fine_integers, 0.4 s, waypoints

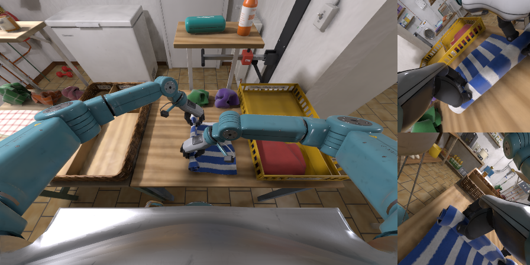R 339 24 73, -1 6 -100, 0 100 6, 8, tips 15 39 122, 21 61 125, 4 62 125. L 502 23 74, 0 5 -100, 0 100 5, 7, tips 17 -36 123, 22 -58 125, 4 -58 124. Base. Head 0 57. Camera 127 0 580, 54 0 -84, 0 -100 0
33920,2359,7330,-64,-31343,-863,754,1531,3871,12212,2065,6078,12523,439,6173,12458,50210,2291,7394,32,31390,840,698,1661,-3647,12308,2169,-5840,12460,374,-5849,12422,0,0,0,8,10002

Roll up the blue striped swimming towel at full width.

33863,4408,5073,-59,-31163,-3748,0,1730,4980,11809,2051,4999,12116,439,5577,12262,50207,4391,5009,29,31158,3968,56,1656,-5074,11790,2087,-4907,12133,404,-5407,12244,1,-12,0,13,9997
